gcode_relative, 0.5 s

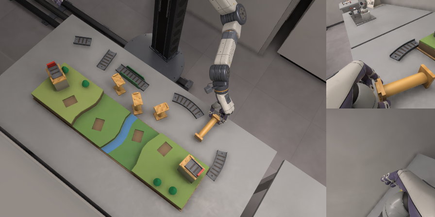R 483 -15 1172, 37 93 -4, 91 -37 -21, 96, tips 15 -12 123, 21 106 124, 4 106 125, -13 107 122, -28 104 102. L 291 664 811, 37 1 -93, 3 -100 0, 21, tips 15 -21 124, 15 -71 126, 6 -43 70, -10 -41 63, -21 -39 57. Base. Camera 889 782 2033, -34 -24 -91, -70 71 8

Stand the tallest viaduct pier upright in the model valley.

T2 G91 G1 X21.6 Y0.1 Z67.0 A0.0 B0.0 C-0.4 S6.4
